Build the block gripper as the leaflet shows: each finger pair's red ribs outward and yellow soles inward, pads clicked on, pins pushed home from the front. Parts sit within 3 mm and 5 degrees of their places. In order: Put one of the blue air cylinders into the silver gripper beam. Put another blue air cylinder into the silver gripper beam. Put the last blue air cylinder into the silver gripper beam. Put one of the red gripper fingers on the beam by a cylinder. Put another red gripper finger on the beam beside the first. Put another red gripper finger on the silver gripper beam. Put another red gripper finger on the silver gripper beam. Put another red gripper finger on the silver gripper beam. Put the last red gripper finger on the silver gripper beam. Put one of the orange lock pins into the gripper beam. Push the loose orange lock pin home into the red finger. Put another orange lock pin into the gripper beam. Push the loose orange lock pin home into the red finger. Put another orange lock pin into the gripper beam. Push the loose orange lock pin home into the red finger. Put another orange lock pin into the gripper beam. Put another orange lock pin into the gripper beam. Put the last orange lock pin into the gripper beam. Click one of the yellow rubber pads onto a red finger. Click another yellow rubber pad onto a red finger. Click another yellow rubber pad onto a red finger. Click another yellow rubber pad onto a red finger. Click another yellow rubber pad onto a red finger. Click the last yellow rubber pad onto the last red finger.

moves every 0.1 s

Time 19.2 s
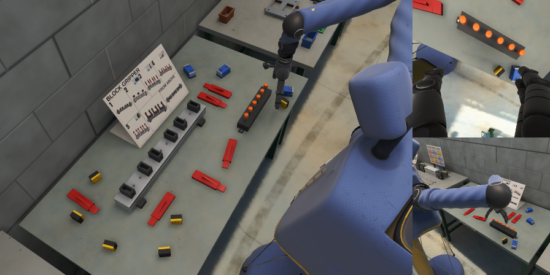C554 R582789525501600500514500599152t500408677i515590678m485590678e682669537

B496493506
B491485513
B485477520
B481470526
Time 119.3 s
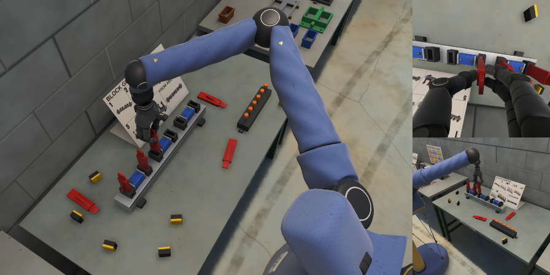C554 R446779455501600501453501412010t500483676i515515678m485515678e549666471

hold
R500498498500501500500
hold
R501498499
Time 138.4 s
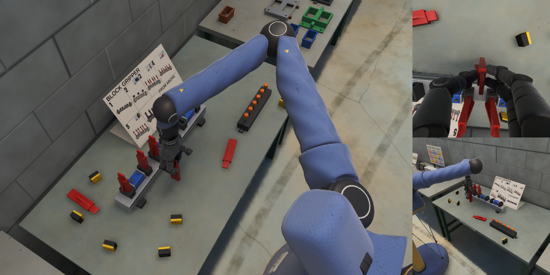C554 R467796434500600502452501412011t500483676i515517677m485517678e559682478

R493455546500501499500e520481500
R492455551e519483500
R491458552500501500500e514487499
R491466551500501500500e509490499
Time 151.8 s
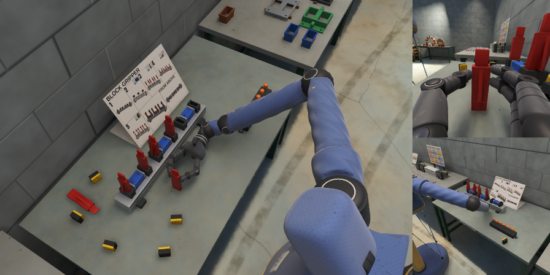C554 R470816431450501413413500550036t500469676i515528678m485528678e606737480

R500497498507500496500t500498500i500503500m500503500e498483503
R499495498512500494500t500497500i500504500m500504500
R500494497517500491500t500492500i500509500m500509500e508473503
R500493496521500489500t500490500i500509500e511477502
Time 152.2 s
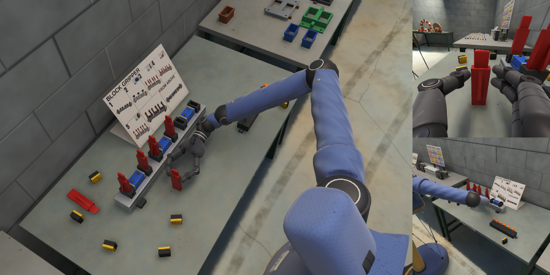C554 R469816430451523416414500551048t500464676i515534678m485535678e608726482

R500493496523499488500t500493501m500506500e507479501
R500493497523499487500t500498501i500503500e499479502
R499494496524499487500
R498494496524496488500m500501500
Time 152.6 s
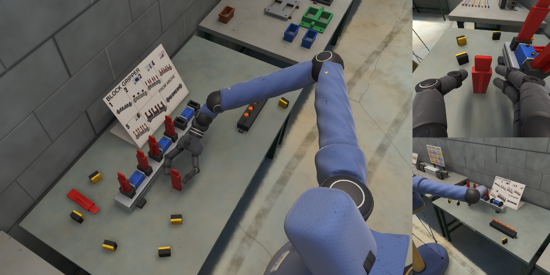C554 R470815429458558430413499550057t500460677i515539678m485538678e609717482

R497494496524493488500
R496494495525488489500
R496494495525482490500e441471503
R496494495526478491500e434466501
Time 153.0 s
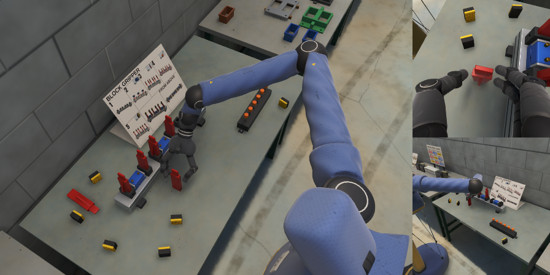C554 R469814429481584450405497531057t500460677i515539678m485539678e592707484

R497494495526477493500e433467495
R498494494527476495500
R499495494527477497500
R499496494524478500500e452475489
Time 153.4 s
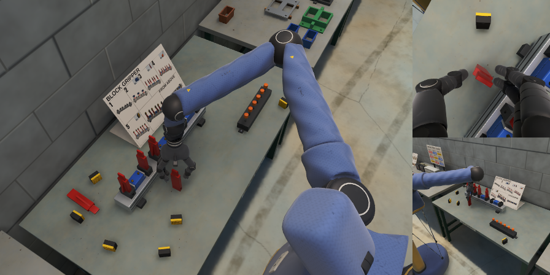C554 R469812428498598482400497495057t500460677i515539678m485539678e568694482

R499497495521478501500e458473488
R500498496515483501500e471480491
R500498496508489501500e487491496
R501499497503494500500e494497498
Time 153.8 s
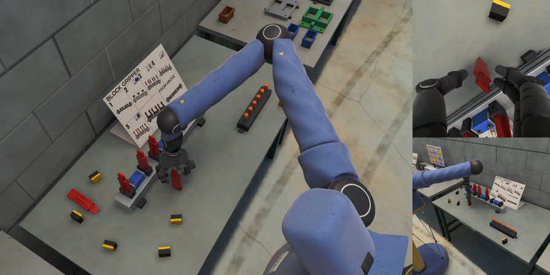C554 R469812427498600500404498473057t500460677i515539678m485539678e556686479

hold
hold
hold
hold
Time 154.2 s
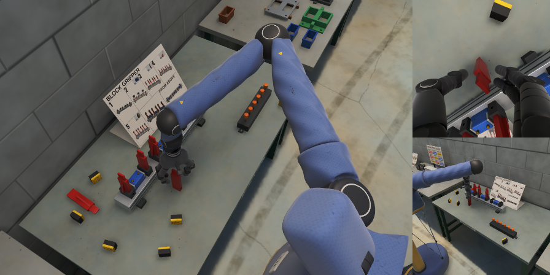C554 R469812427498600500404498472057t500460677i515539678m485539678e555685478

hold
R500498499500489500500t500503500i500497500m500498500
R500498499501476499500t500506500i500495500m500495500
R499498498501465499500i500495500e495495498
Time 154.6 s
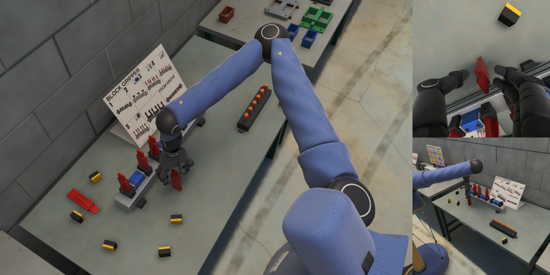C554 R468812427499600501414500449050t500464677i515536678m485536678e554685478

R499498497501458499500t500506500i500495500m500495500
R500498498501461499500t500506500i500495500m500495500
R500498498500470499500t500506500i500495500m500495500e495496497
R500498499500484499500t500506500i500495500m500495500
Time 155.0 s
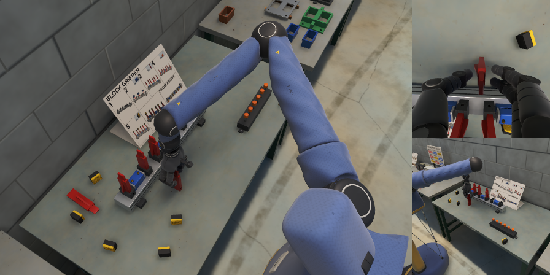C554 R468812427500600501450501413037t500471677i515530678m485530678e552682477

R500498499500495500500t500506500i500495500m500495500
Rt500506500i500495500m500495500
Rt500506500i500495500m500495500
Rt500506500i500495500m500495500
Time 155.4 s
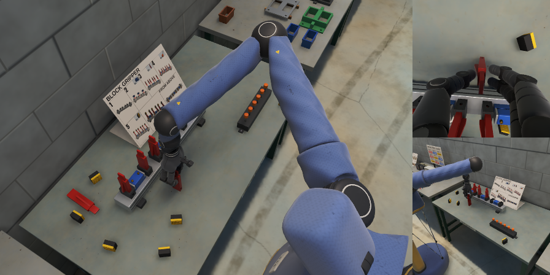C554 R468812427500600501452501412024t500478677i515524678m485525678e552681477

Rt500506500i500495500m500495500
Rt500506500i500495500m500495500
Rt500506500i500495500m500495500
Rt500501500i500495500m500495500
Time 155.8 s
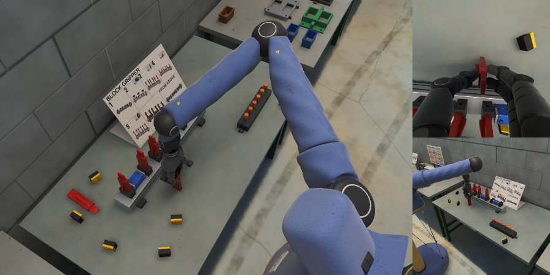C554 R468811427500600501452501412015t500483677i515520679m485520678e552681477

Rt500505498i500496499m500497499
Rt500516493i500489496m500490496
Rt500526487i500482492m500483493
Rt500529484i500479490m500479491
Ri500477490m500478491
Rt500528486
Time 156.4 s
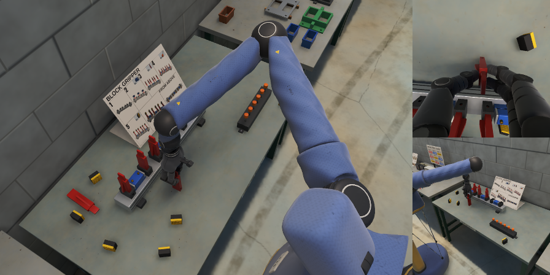C554 R468812427500600501452501412011t500485676i515519678m485519678e552681477

R501491498
R500482499
R500468500500499500500
R501456502500496500500e515479499
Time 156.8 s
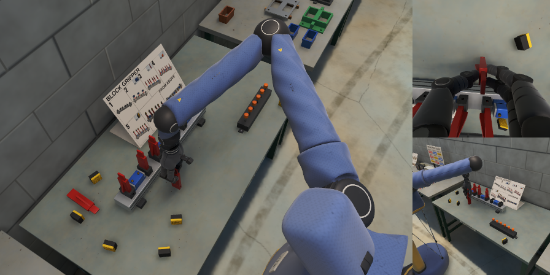C554 R468805428500600501452501412011t500485676i515519678m485519678e554678477

R501450511500485500500e519475498
R500450520500473499500e521476498
R500453526500466499500e521479498
R500456529500463499500e521480498
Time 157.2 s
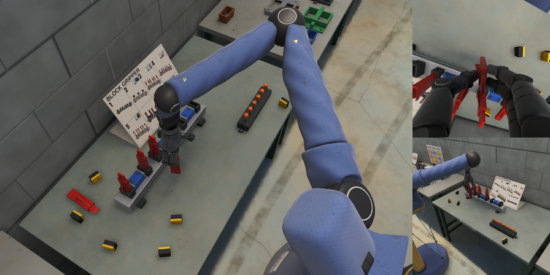C554 R468784436500600501486501401011t500485676i515519678m485519678e564667476

R500457529500462500500e520481497
R500458528501463500500e517483496
R501458527501463500500e515484496
R501458527501463499500e513483495
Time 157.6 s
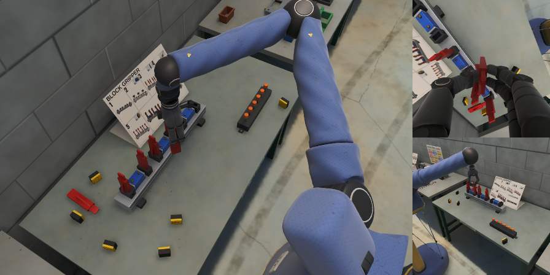C554 R469766449499600501543501410011t500485676i515519678m485519678e573659474

R500458528501464500500e511483494
R500460528501464500500e509484494
R501463527501464500500e506485494
R501469527501463499500e503482492
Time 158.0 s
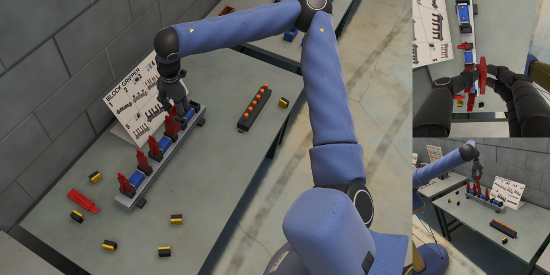C554 R469749462499600501584502446011t500485676i515519678m485519678e578651471

R500480528501462500500e502485493
R500491528501461500500e501493497
R501503529501461500500e499501500
R501513530501461500500e498505502
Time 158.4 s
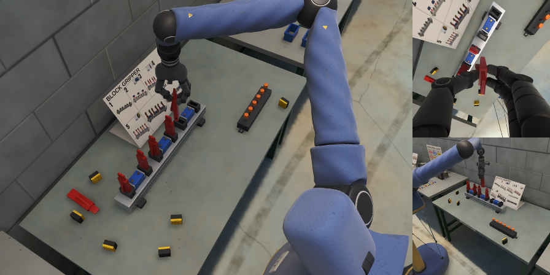C554 R470745475499600500600501502011t500485676i515519678m485519678e579647469

R501524531501459500500e497509504
R501533531501458500500e495513506
R501538531501458501500e493516507
R501539530501459501500e492517507
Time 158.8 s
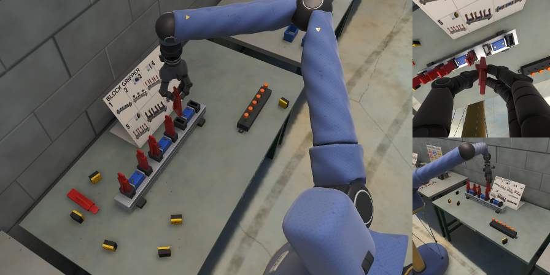C554 R470760490499600500579501561011t500485676i515519678m485519678e576651471

R502540524501466501500e493523509
R501539516501477501500e496534513
R501531507501488501500e498532512
R501520501
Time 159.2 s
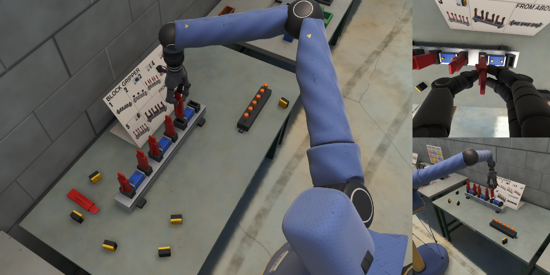C554 R470777499499600500551501586011t500485676i515519678m485519678e574662475

R501509498
hold
hold
R500497498
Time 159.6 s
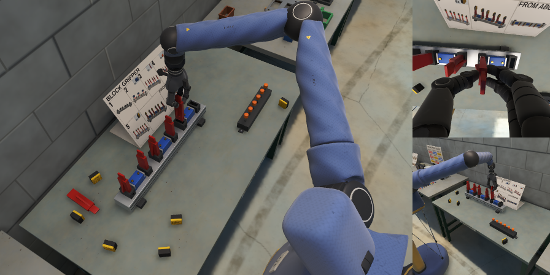C554 R470780499498600500551501586011t500485676i515519678m485519678e575664476

hold
hold
R500499498
R500500498
R501501497
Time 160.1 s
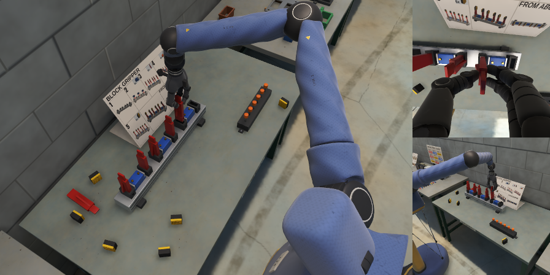C554 R470780498498600500551501586011t500485676i515519678m485519678e575664476

R501502497500501499500
R500503498
R500503498
R501503498
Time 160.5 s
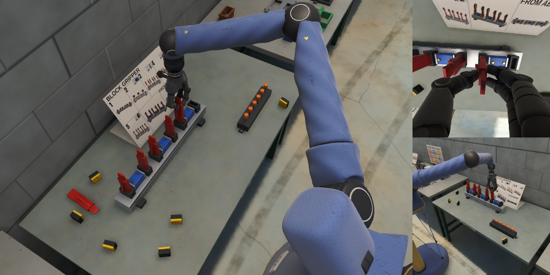C554 R470783498499600500552500586011t500485676i515519678m485519678e573665476

R501503498
hold
hold
hold
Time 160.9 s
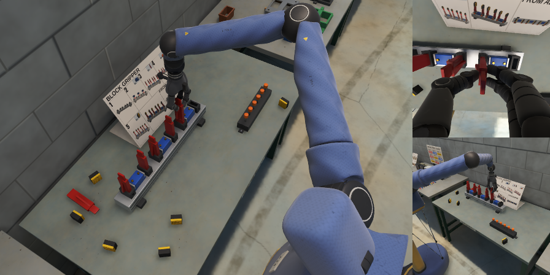C554 R470784498499600500551500586011t500485676i515519678m485519678e573665476

R500502499
R500507499
R501513498e498516505
R501516498e499523507
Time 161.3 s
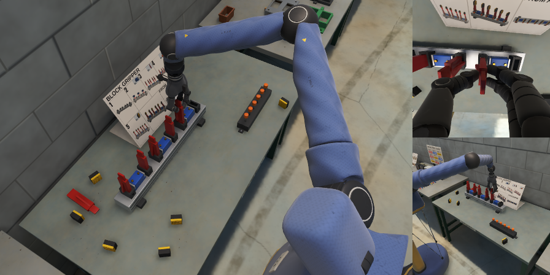C554 R470788498499600500551500586011t500485676i515519678m485519678e573668477

R501514499
R500508499t500526486m500477490
R500502497
hold
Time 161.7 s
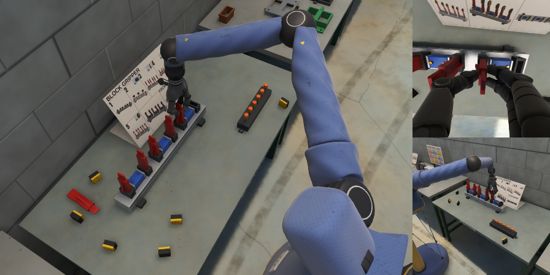C554 R470793498499600500552500586011t500485676i515519678m485519678e573673479

hold
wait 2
Rt500514494i500488496m500488496
R500498498t500500501i500499500m500499500
Rt500499500i500501500m500501500
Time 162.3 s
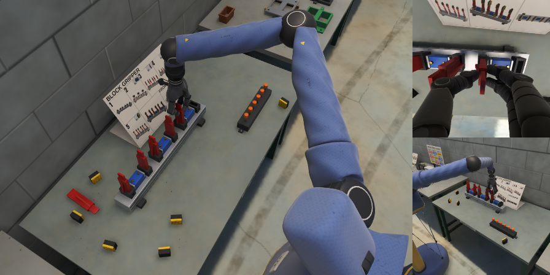C554 R470793498499600500551500586012t500484677i515519678m485519678e573673479

Rt500498500i500503500m500503500
Rt500497499i500504500m500504500
Rt500490500i500507500m500507500
Rt500491500
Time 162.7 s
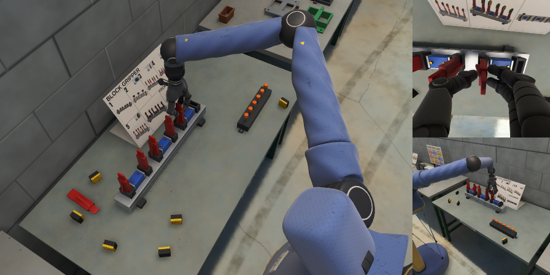C554 R470793498499600500552500586022t500480677i515524678m485524678e573673479

Ri500502500m500503500
Rm500499500
hold
R501497499t500496500i500503500m500503500
R500490499t500487500i500512500m500512500
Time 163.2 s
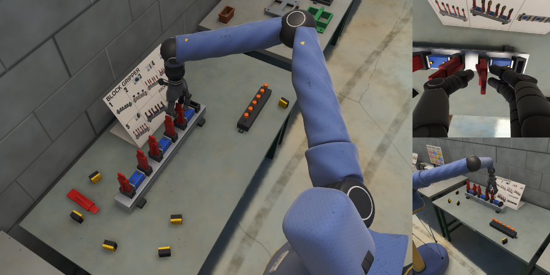C554 R470793498499600500551500586031t500472677i515526678m485526678e573673479

R500481498t500482500i500518500m500518500
R500469498
R499460497
R493463492
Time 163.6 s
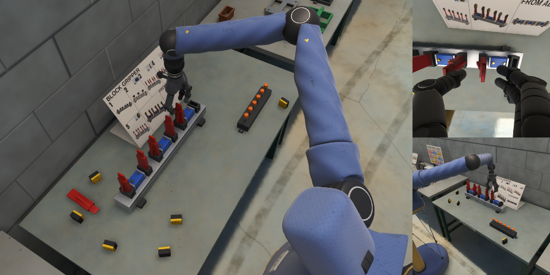C554 R470781498499600500552500586065t500455677i515543678m485543678e575668477

R485474485
R472486475e471491493
R461495467e460493491
R456499462500501500500e455496490
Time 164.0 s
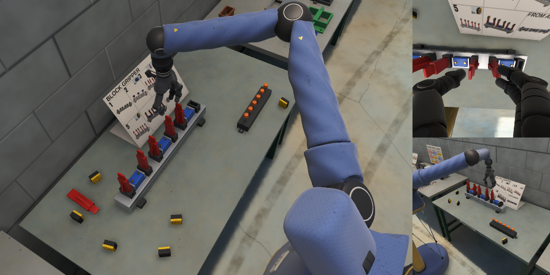C554 R458774488499600500551500586066t500455677i515544678m485544678e564663474

R456499461e456498489
R457498461
R457498462
R456497462500501500500
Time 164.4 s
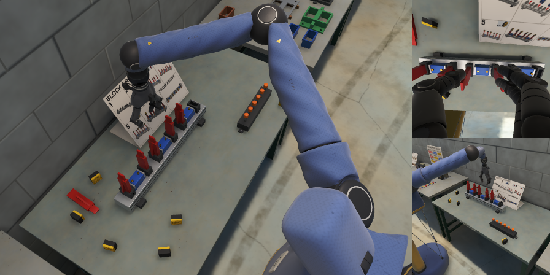C554 R438774472499600500552500585066t500455677i515544678m485544678e545661469

R456498461
R455498460500501501500e455502480
R456500461e456502478
R456502461
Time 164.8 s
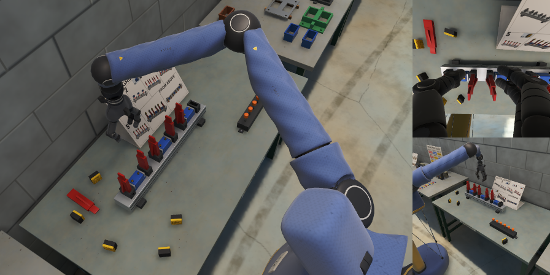C554 R417774455500600500554500584067t500455677i515544678m485544678e524661459

R456509461
R456521462500501501500
R456532462
R456538462
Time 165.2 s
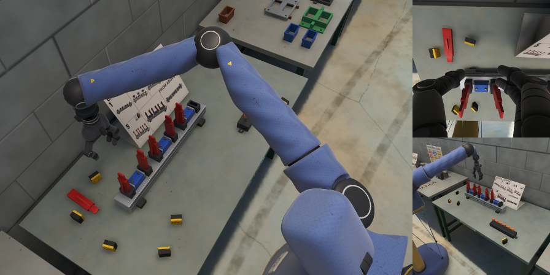C554 R397783439500600500554500584067t500455677i515544678m485544678e503668448

R456540462
R456541461501501501500
R457540462
R459540464
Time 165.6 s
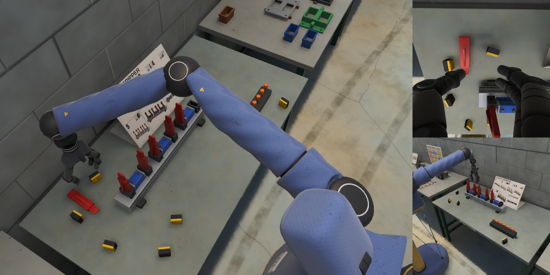C554 R377802423500600500555500583067t500455677i515544678m485544678e482682432

R464540469
R477540480
R489537490
R497529497500501502500
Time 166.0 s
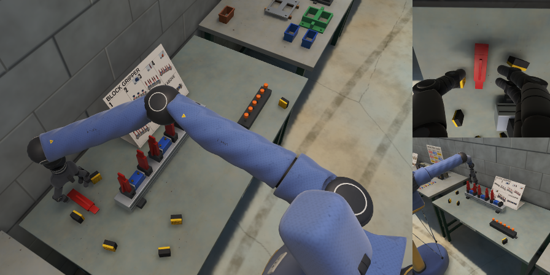C554 R365820413500600500555500583067t500455677i515544678m485544678e470696420

R500518500
R501507500
hold
hold
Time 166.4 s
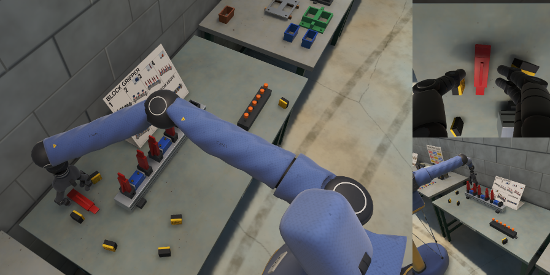C554 R365825413499600500556501583067t500455677i515544678m485544678e470700420

hold
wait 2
R501499499
R501499499
R501499500
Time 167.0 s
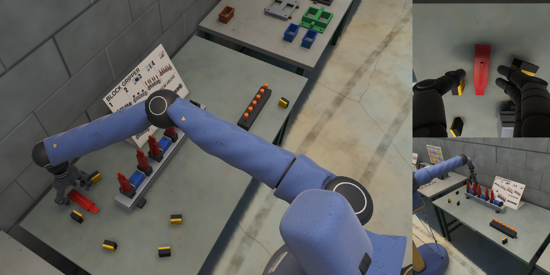C554 R365825413499600500556501583067t500455677i515544678m485544678e470700420

hold
hold
hold
R501505498t500505500i500495500m500495500
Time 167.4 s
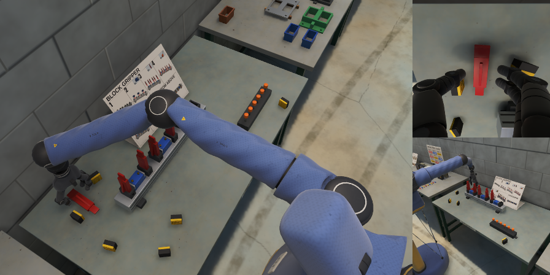C554 R365825414499600500556501583066t500455677i515544678m485544678e470700420

R501512498
R502519498t500505500i500495500m500495500
R501522498t500505500i500494500m500495500
R501518498t500505500i500494500m500495500
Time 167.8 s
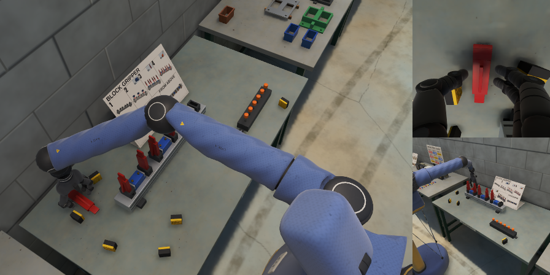C554 R366834413499600500556501583054t500461677i515537678m485538678e469705419

R501511499t500506500i500494500m500495500
R501504499t500506500i500494500m500495500
Rt500506500i500494500m500495500
Rt500506500i500494500m500495500
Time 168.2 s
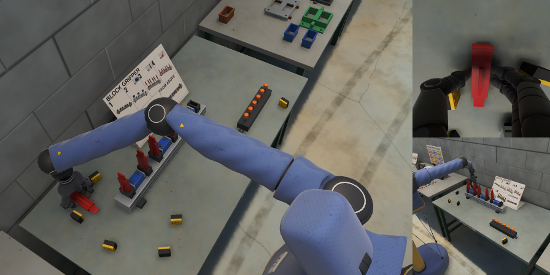C554 R366837413499600500556501583041t500468677i515531678m485532678e469707419

Rt500506500i500494500m500495500
Rt500500499i500494500m500495500
Rt500502500i500499500m500499500
Rt500513496i500491497m500492498
Rt500524492i500484495m500485495
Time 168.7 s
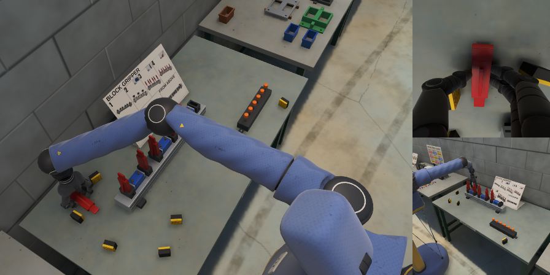C554 R366837413499600500556501583035t500470677i515528678m485528678e469707419

Rt500531487i500477492m500478492
R501496499
R500493500i500476492m500478492
R495492503
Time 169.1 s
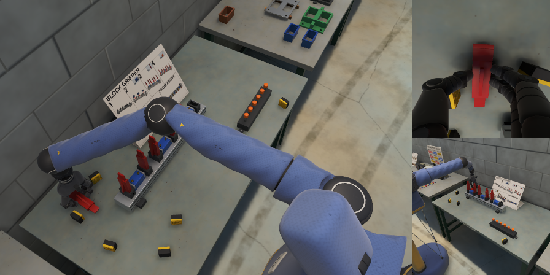C554 R365836414499600500556501583034t500472676i515528678m485528678e469707419

R489494506
R484496508
R481497509
R483498508
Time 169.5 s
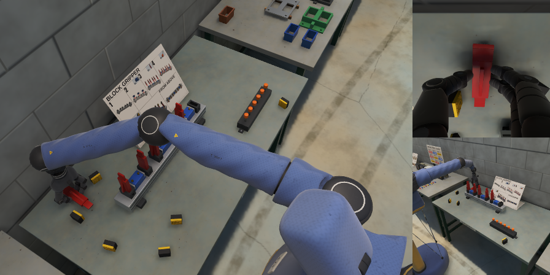C554 R358835418499600499556501583034t500472676i515528678m485528678e464710411

R488499507
R494501504
R499502500
R501501499
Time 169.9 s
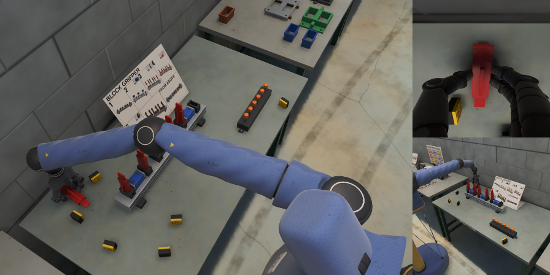C554 R355836420499600500556501583034t500472676i515528678m485528678e461714405

hold
hold
hold
hold
R501498499t500522492i500482494m500483494
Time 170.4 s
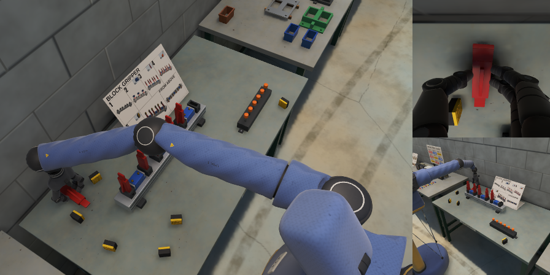C554 R355836420499600500556501583034t500472676i515528678m485528678e461714405

Rt500508498i500494499m500494499
Rt500499500i500501500m500501500
Rt500498500i500502500m500502500
Rt500497500i500503500m500503500
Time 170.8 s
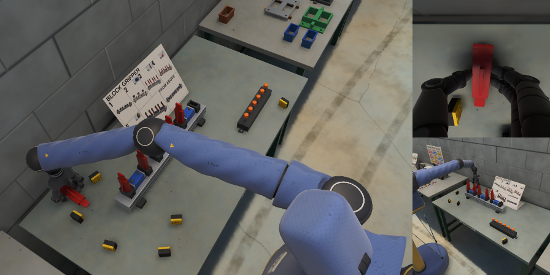C554 R355836420499600500556501583039t500469677i515530679m485530678e461714405

Rt500497500i500504500m500504500
Rt500492500i500507500m500507500
hold
hold
